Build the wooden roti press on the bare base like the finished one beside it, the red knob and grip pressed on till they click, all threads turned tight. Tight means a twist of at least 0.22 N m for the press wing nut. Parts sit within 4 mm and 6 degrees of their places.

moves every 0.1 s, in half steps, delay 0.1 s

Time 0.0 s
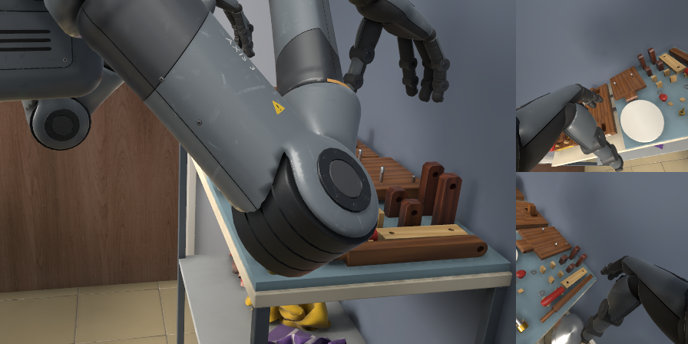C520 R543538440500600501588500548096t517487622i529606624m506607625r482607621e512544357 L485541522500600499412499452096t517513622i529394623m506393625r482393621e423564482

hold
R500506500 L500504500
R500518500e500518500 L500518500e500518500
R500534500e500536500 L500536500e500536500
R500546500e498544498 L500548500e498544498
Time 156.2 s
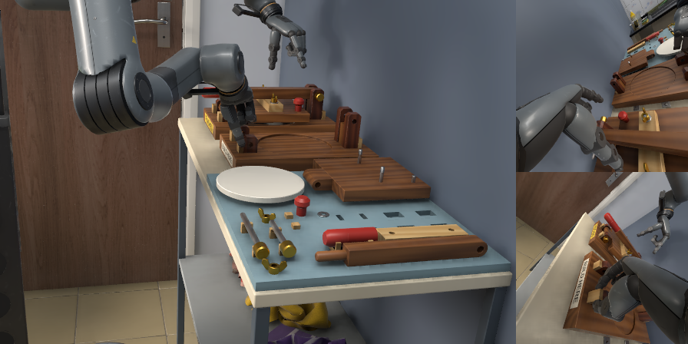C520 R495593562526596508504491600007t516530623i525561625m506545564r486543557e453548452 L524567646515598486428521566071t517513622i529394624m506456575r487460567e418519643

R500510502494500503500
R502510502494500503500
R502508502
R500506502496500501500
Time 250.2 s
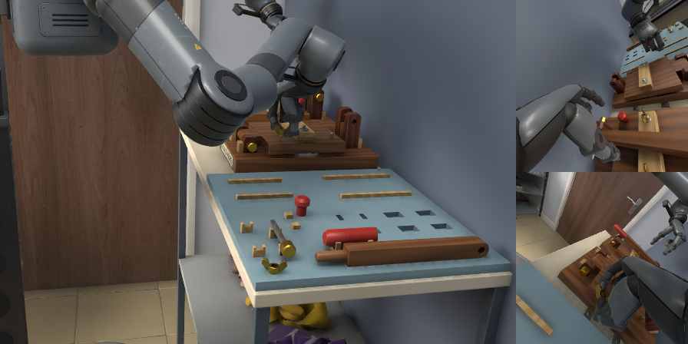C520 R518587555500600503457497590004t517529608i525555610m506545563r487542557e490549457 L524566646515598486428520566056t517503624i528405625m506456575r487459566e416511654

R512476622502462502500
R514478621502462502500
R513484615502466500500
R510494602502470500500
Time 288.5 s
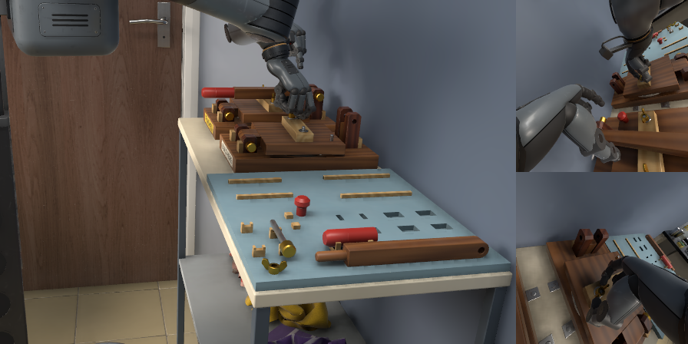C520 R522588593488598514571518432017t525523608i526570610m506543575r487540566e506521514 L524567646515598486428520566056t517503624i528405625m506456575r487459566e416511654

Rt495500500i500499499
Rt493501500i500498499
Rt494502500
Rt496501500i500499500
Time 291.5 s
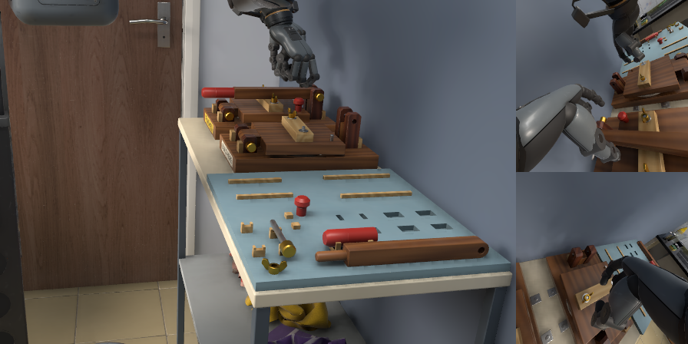C520 R522570593488598514571518431016t517523608i526569609m506543575r487540566e507506514 L524566646515598486428520566056t517503624i528405625m506456575r487459566e418504652

R498502500e471564499
R498502500500498498500e466564501
Re462560506
R501502492500498500500e473544496
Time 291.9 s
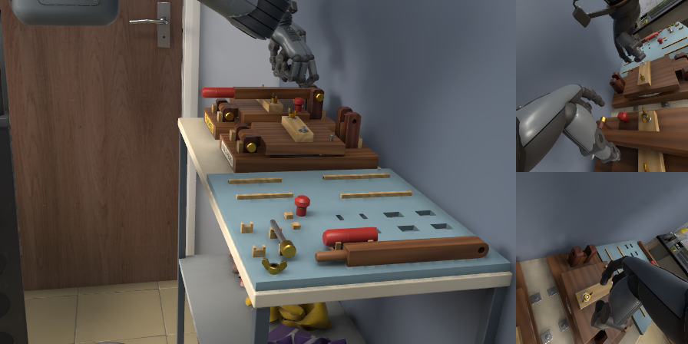C520 R522570593489598514571518432016t517523608i526569609m506543575r487540566e501520514 L524567646515598486428520566056t517503624i528405625m506456575r487459566e418504652

R506506473500494500500e498522474
R512510451500490498500e515514445
R517512428499484496500e523514419
R522516409499478496500e522514397
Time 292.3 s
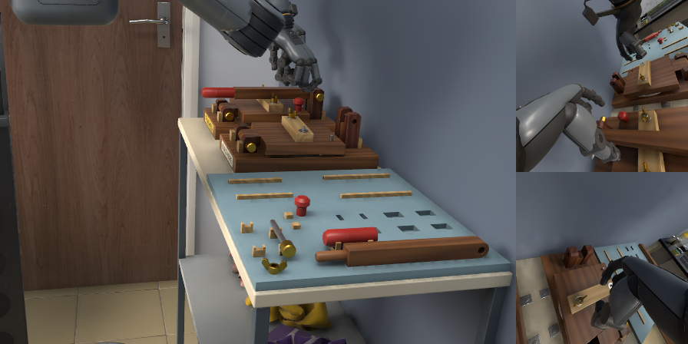C520 R524571586489598513575517436016t517523608i526569609m506543575r487540566e499526508 L524567646515598486428520566056t517503624i528405625m506456575r487459566e418504652

R524520395500474498500e519508381
R524520387498474498500e512500372
R526520384497474496500e503492370
R528520384497472496500e493482369
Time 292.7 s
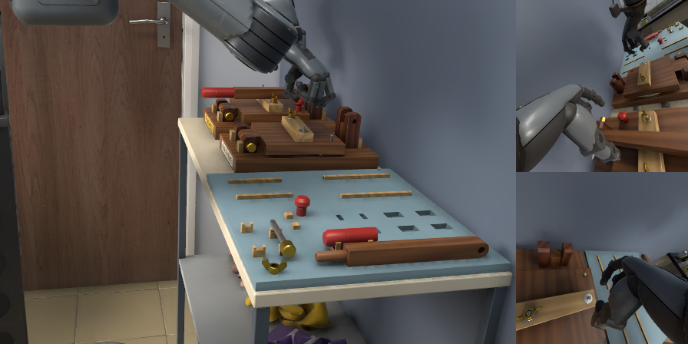C520 R529575562489599511586515451016t517523608i526569609m506543575r487540566e503528483 L524567646515598486428520566056t517503624i528405625m506456575r487459566e418504652

R528522384499472496500e485470371
R526520384499474496500e473466373
R522520383501474496500e458464377
R515520382505474495500e448448377
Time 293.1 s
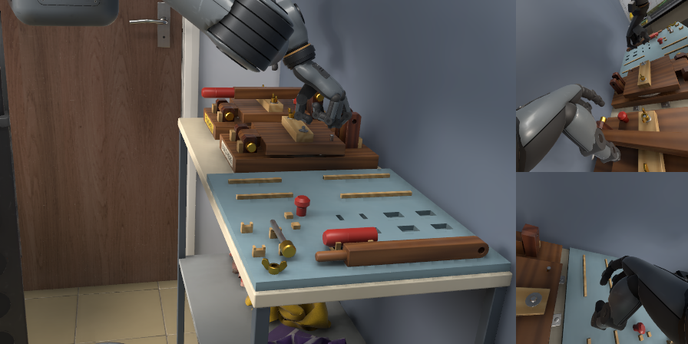C520 R534580537491599508595512470016t517523608i526569609m506543575r487540566e500523455 L524567646515598486428520566056t517503624i528405625m506456575r487459566e418504652

R505520380509476494500
R492520378515476495500
R482518379521478495500
R475516384525480494500
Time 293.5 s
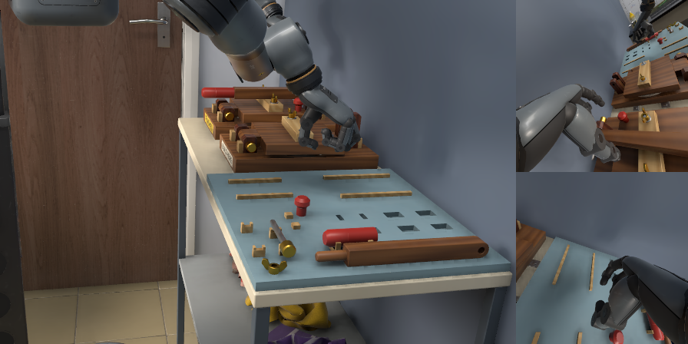C520 R534584512492598516599509490016t517523608i526569609m506543575r487540566e486508429 L524567646515598486428520566056t517503624i528405625m506456575r487459566e418504652

R472514391525480494500
R470514404522482496500
R475512433512486500500
R485510458506490501500
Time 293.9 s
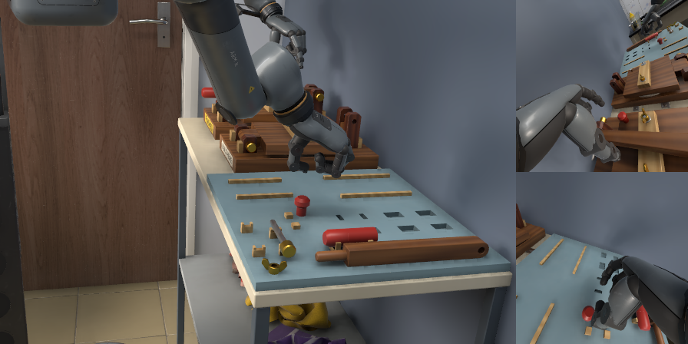C520 R528587490493595530600506504016t517523608i526569609m506543575r487540566e472483417 L524566646515598486428520566056t517503624i528405625m506456575r487459566e418504652

R491506469504494499500
R491504471502494500500
R491502471502494498500
R491504471502494498500
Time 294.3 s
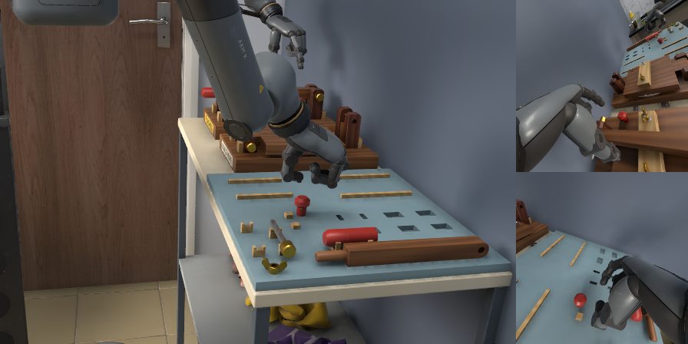C520 R525588484491594532599506510016t517523608i526569609m506543575r487540566e470478417 L524567646515598486428520566056t517503624i528405625m506456575r487459566e418504652

R488508474502494500500
R487508468500492500500e463516482
R484508454496490499500
R480508440493490495500
